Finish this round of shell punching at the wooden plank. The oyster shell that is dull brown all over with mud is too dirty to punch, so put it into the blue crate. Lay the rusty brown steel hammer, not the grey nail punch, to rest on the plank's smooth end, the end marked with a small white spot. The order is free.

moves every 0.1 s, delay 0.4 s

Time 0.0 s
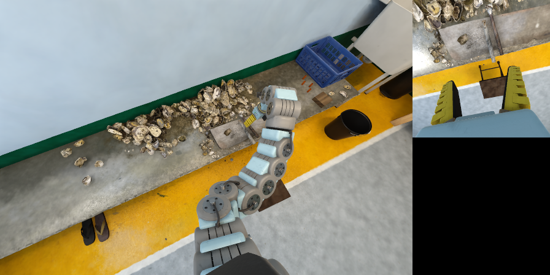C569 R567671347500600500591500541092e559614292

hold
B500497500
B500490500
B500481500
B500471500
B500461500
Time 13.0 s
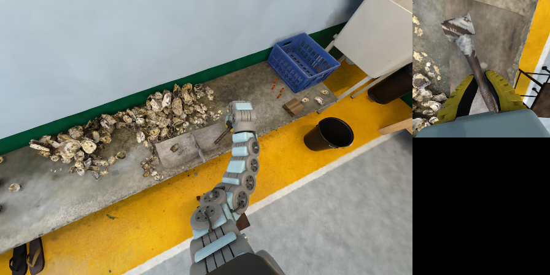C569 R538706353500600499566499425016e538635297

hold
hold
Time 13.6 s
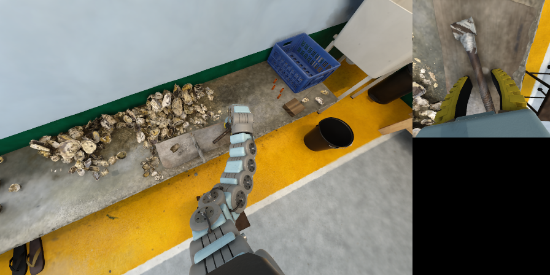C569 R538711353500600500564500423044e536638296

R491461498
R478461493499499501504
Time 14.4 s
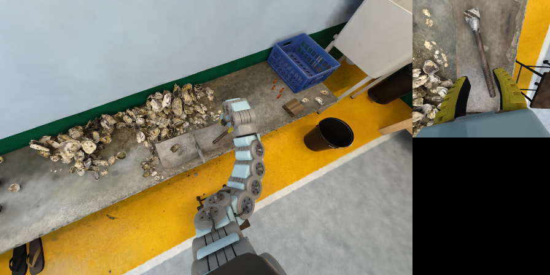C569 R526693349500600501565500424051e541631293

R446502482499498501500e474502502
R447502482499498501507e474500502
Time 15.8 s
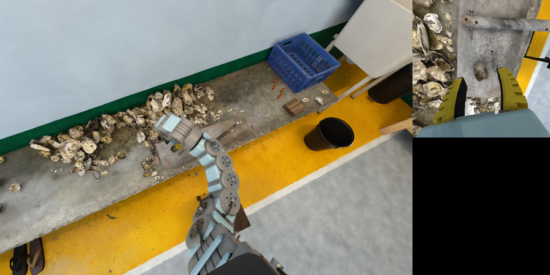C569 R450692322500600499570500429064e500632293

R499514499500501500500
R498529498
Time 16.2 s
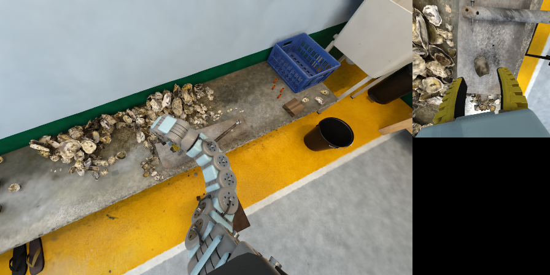C569 R448692321500600499570500429064e497633293

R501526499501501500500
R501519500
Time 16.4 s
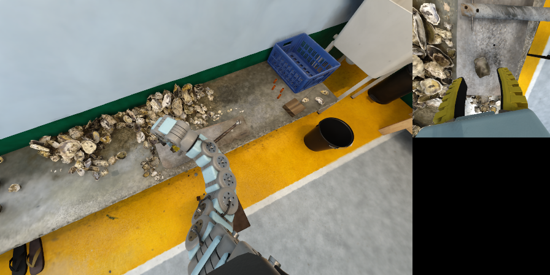C569 R447696321500600499570500428064e496634292

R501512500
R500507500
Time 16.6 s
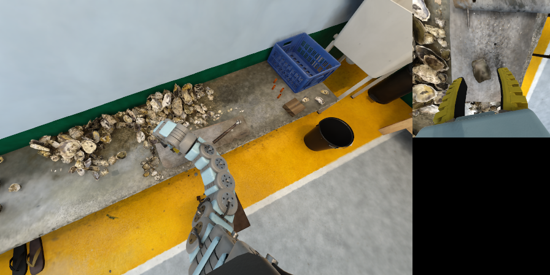C569 R447704321500600499569499427064e495638291

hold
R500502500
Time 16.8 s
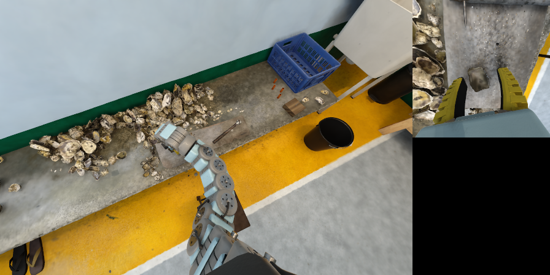C569 R447709321500600499568499427065e494642289

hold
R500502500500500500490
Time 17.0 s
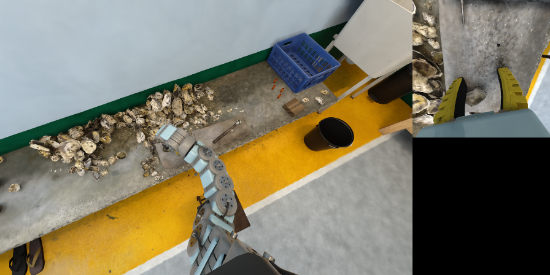C569 R447712321500600499568499427064e494643289

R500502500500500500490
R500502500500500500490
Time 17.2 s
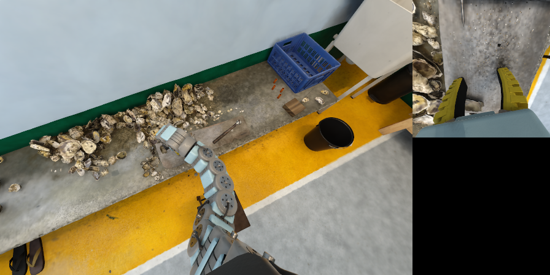C569 R447712321500600499568500427064e494644288

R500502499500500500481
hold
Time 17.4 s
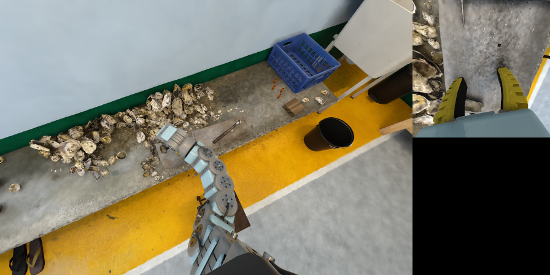C569 R447712321500600500568500427064e494644288

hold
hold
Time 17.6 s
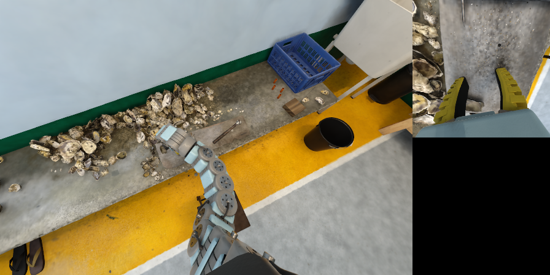C569 R447712321500600500568500427056e494644288

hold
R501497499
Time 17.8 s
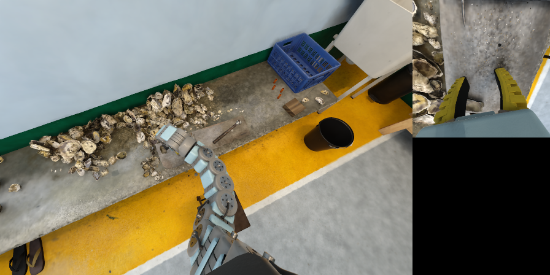C569 R447712321500600500568500427051e494644288

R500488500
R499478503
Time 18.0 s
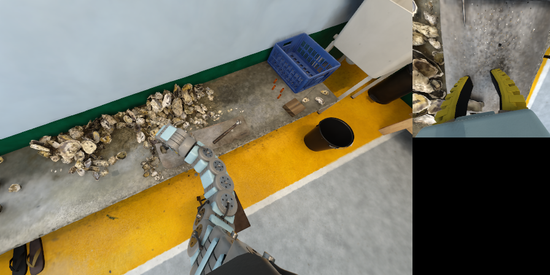C569 R447712321500600500568500427040e494644288

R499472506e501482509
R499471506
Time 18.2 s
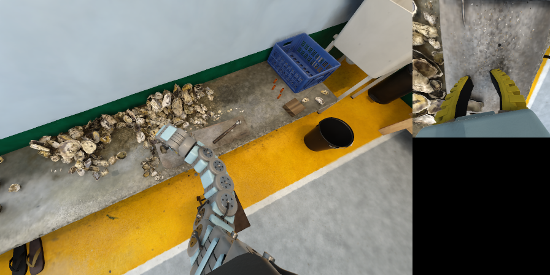C569 R447712321500600500568500427039e494643288

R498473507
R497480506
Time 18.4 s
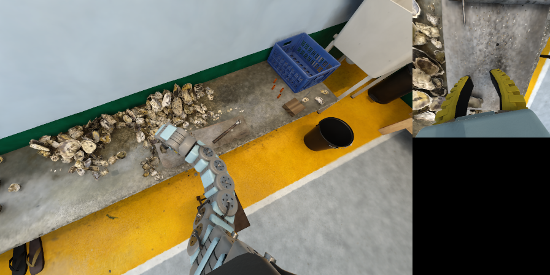C569 R447708321499600500568500427039e494642289

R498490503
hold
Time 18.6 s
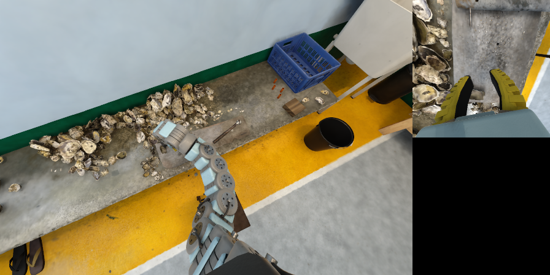C569 R446701322499600500568501427039e495639291

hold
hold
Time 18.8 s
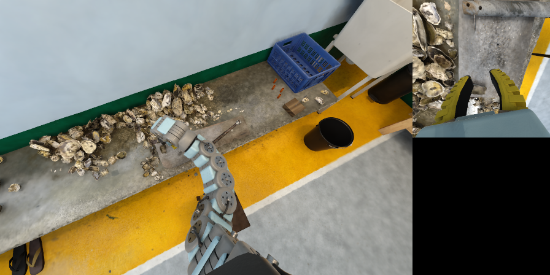C569 R446696324499600500568501427039e494635293

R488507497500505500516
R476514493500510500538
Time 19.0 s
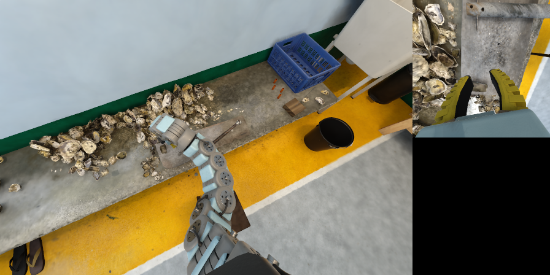C569 R446694324500600500568500427039e494634293

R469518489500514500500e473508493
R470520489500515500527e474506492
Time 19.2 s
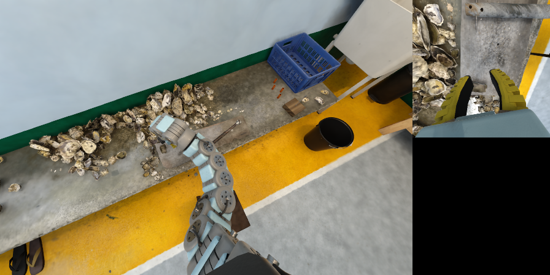C569 R446694324500600500568500427039e494634294

R476522492501513500500e477507491
R482522494501510500500
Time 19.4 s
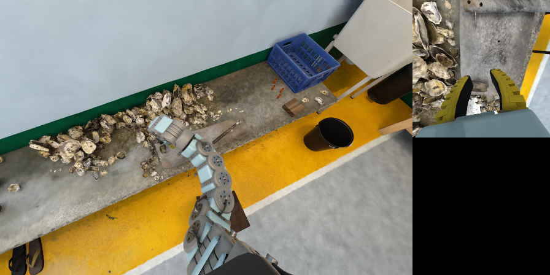C569 R442697323500600499564500423047e492635293

R491520497501506500500
R496516499
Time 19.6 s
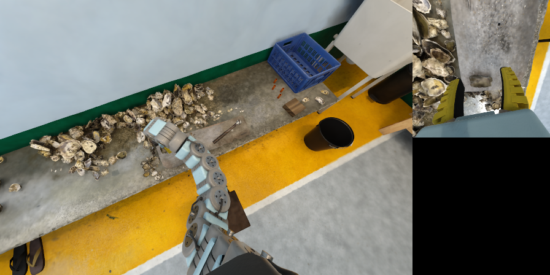C569 R436701321500600499555499417081e486637292

R500511500
R501506500
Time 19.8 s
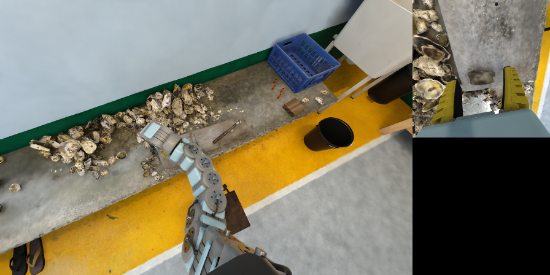C569 R431706319500600499548499412082e480638290

R500503501
hold
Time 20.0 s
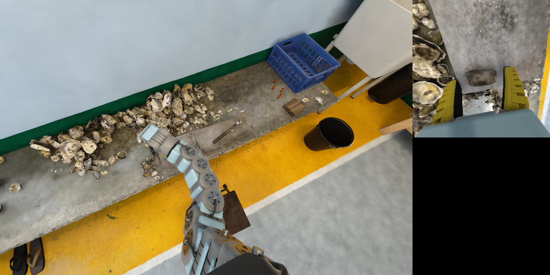C569 R429710319500600499545499411082e477641289

hold
R500501500500500500473
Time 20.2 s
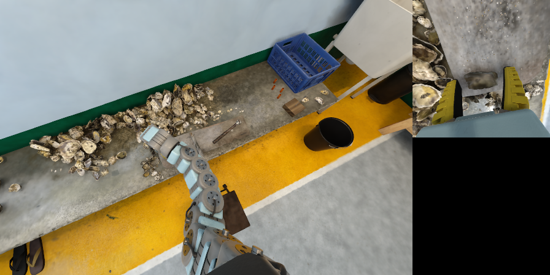C569 R429712319500600499545499411082e476642288

hold
hold
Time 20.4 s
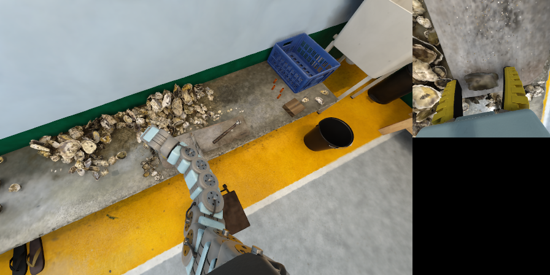C569 R429713319500600500545500411082e476643288

hold
hold
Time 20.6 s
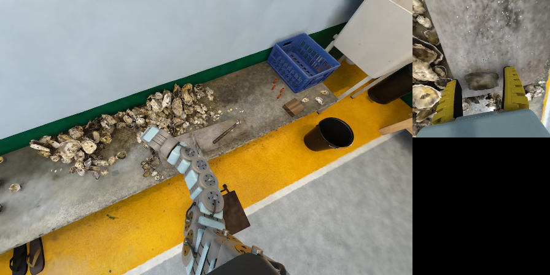C569 R429713319500600500545500411082e476643288

hold
R502502497500500500495
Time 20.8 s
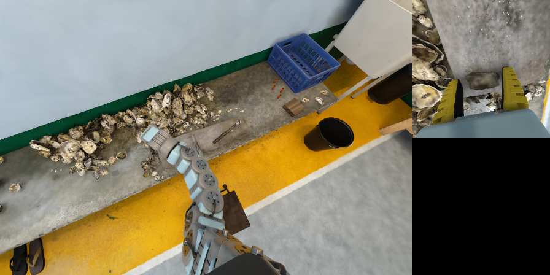C569 R429712319500600500545500411071e476643288

R502495497
R500485499
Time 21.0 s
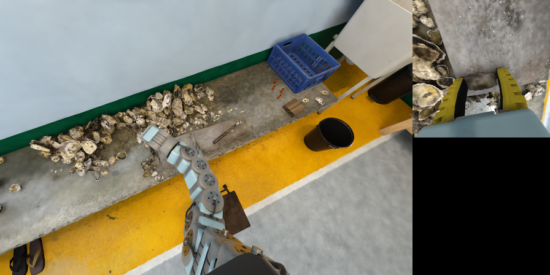C569 R429712320500600500545500411061e476642288

R498475504
R496469508
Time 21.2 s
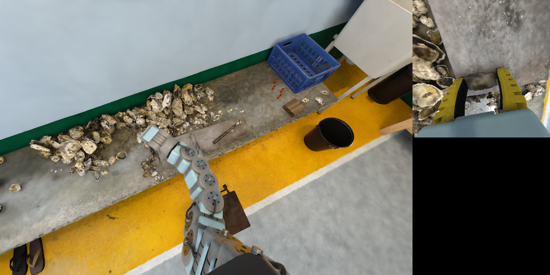C569 R429712320500600500545500411061e476642288

R495470508
R497476507
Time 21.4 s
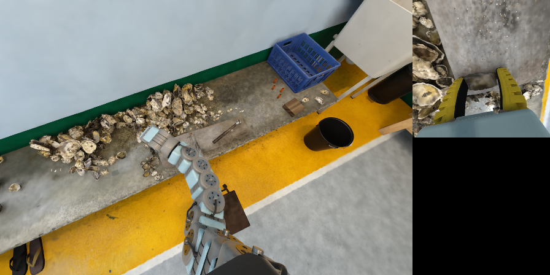C569 R429710319500600500545501411061e477642288

R498486504
R499495502
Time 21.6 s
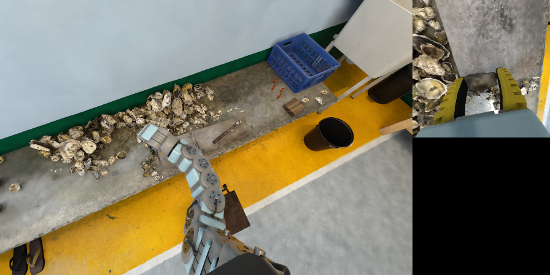C569 R428704320499600501545501411061e478639289

hold
hold
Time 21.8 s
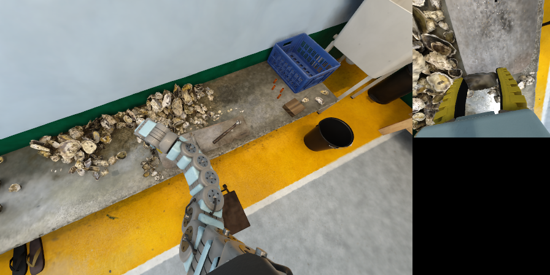C569 R428698322499600501545501411061e477636291

R508494508
R517487518501500500500
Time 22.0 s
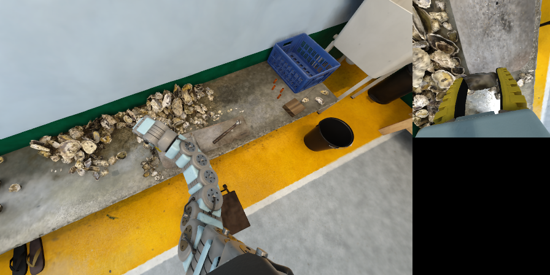C569 R427695322499600500545500411061e476634292

R525482527502500500500
R529480531502500500500
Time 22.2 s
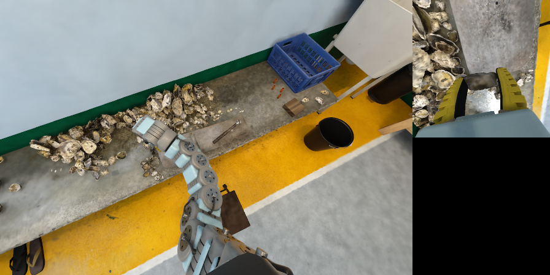C569 R427695322500600500545500411061e476634292

R531481533503500500500
R532482534503500500500
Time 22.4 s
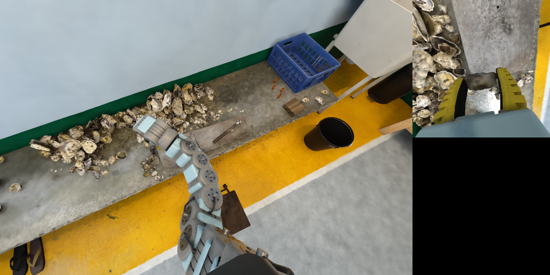C569 R429693325499600501545501411061e477633293

R533483535504500501500
R533484536504500501500
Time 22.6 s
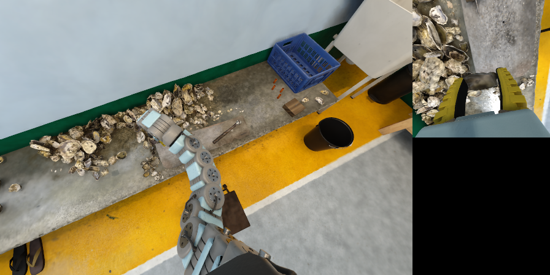C569 R435689331499600502545502411061e480630295

R533487536504500500500
R533489537505500500500e515498510
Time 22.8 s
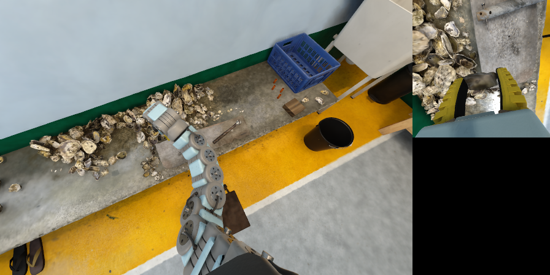C569 R442685338499600504545504411061e485627298

R535491536505500500500e515501511
R535492536504500501500e512499513
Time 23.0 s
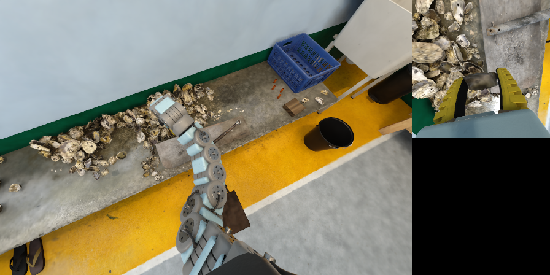C569 R450681346498600507545507411061e489624301

R532491535503500501500
R528491532503500500500
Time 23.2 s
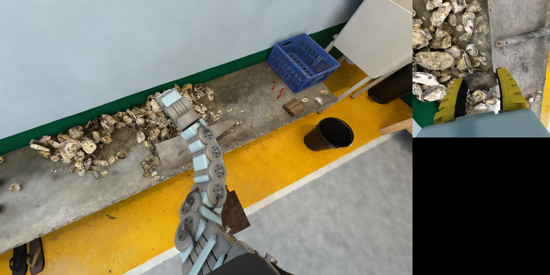C569 R457678355498600509545509411061e492622303

R525491527503501500500
R518492521503500500500
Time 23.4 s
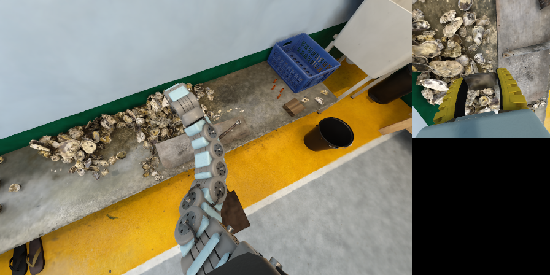C569 R465677362497599512545512411061e495622306

R510496511502500499500
R503499503
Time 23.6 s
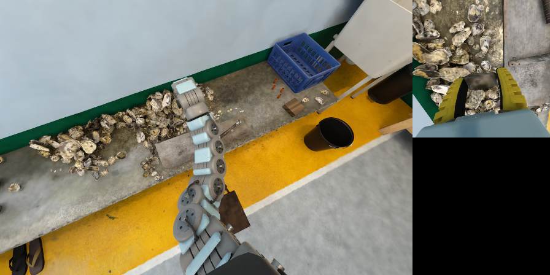C569 R472674370496599513545514412061e497620309

R499500500
hold
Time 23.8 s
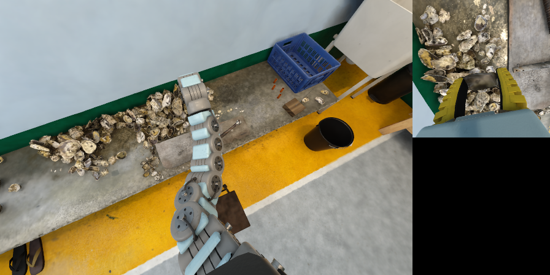C569 R477672376496599515544515412061e497617312

hold
B500498500
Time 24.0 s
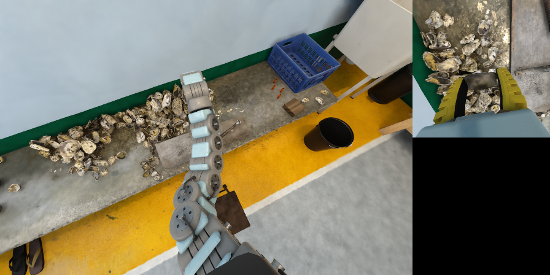C569 R479672377497599516544516412061e497616313

B500493500
B500488500
